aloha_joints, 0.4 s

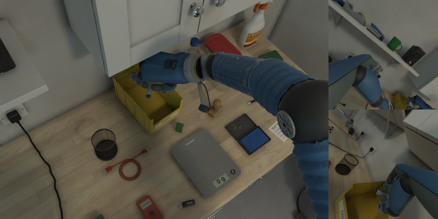R joints 124 9 -15 80 -84 42 41, 891 -370 150, 38 1 -92, 68 68 28, 1, tips 30 54 176, 33 89 179, 11 72 102, -19 69 91. L joints 140 73 38 130 20 16 -21, 658 210 383, 30 -90 -31, -95 -31 0, 154, tips 26 17 196, 37 -167 199, 7 -168 200, -22 -169 194. Torso joints 340. Camera 364 -16 1052, 39 -33 -86, -57 -82 5
[2.435, 1.277, 0.667, 2.263, 0.356, 0.283, -0.361, 1.00, 0.026, 0.017, 0.196, 0.037, -0.167, 0.199, 0.007, -0.168, 0.200, -0.022, -0.169, 0.194, 2.172, 0.160, -0.263, 1.389, -1.464, 0.727, 0.707, 0.00, 0.030, 0.054, 0.176, 0.033, 0.089, 0.179, 0.011, 0.072, 0.102, -0.019, 0.069, 0.091, 0.340]

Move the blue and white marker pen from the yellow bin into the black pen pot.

[2.440, 1.276, 0.664, 2.264, 0.359, 0.283, -0.362, 1.00, 0.026, 0.017, 0.196, 0.037, -0.167, 0.199, 0.007, -0.168, 0.200, -0.022, -0.169, 0.194, 2.218, 0.225, -0.196, 1.470, -1.380, 0.733, 0.763, 0.00, 0.030, 0.060, 0.173, 0.034, 0.082, 0.175, 0.011, 0.072, 0.101, -0.019, 0.069, 0.090, 0.340]
